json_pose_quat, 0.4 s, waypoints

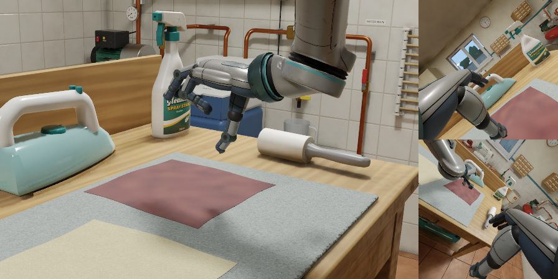R 433 0 1119, 0 0 -100, 88 48 0, 93, tips 15 -10 122, 21 103 119, 4 105 123, -13 105 119, -28 101 98. L 636 361 1009, 48 30 -82, -71 -41 -57, 93, tips 15 10 122, 24 -103 119, 6 -105 123, -9 -31 79, -19 -32 71. Camera -117 665 1197, 89 -38 -26, -39 -92 2
{"right": {"position": [0.433, 0.000, 1.119], "rotation": [0.001, 0.510, 0.860, 0.001], "gripper": 0.093, "thumb": [0.015, -0.010, 0.122], "index": [0.021, 0.103, 0.119], "middle": [0.004, 0.105, 0.123], "ring": [-0.013, 0.105, 0.119], "little": [-0.028, 0.101, 0.098]}, "left": {"position": [0.636, 0.361, 1.009], "rotation": [0.263, -0.829, 0.474, -0.141], "gripper": 0.093, "thumb": [0.015, 0.010, 0.122], "index": [0.024, -0.103, 0.119], "middle": [0.006, -0.105, 0.123], "ring": [-0.009, -0.031, 0.079], "little": [-0.019, -0.032, 0.071]}}

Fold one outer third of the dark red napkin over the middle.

{"right": {"position": [0.432, 0.000, 1.119]}, "left": {"position": [0.609, 0.346, 1.005], "rotation": [0.111, -0.875, 0.470, -0.041], "ring": [-0.009, -0.031, 0.078], "little": [-0.018, -0.033, 0.072]}}
